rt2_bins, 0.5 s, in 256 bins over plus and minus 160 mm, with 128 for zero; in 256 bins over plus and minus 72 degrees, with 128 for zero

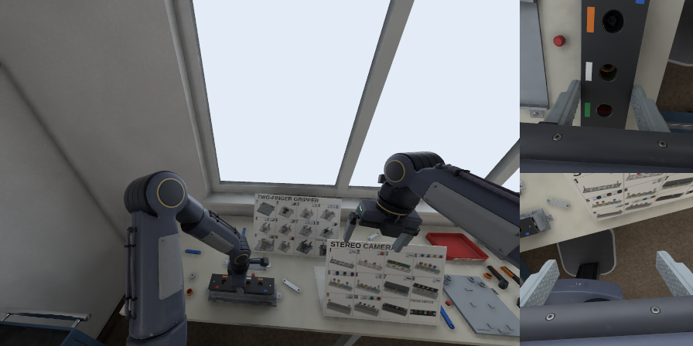R 400 -197 428, 0 0 -100, 0 -100 0, 110. L 364 167 95, -1 0 -100, -99 -17 1, 56. Base. Camera 60 21 829, 81 20 -55, 24 -97 0

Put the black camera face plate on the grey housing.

0 128 128 128 128 128 128 0 128 128 119 128 128 128 149 128 128 128
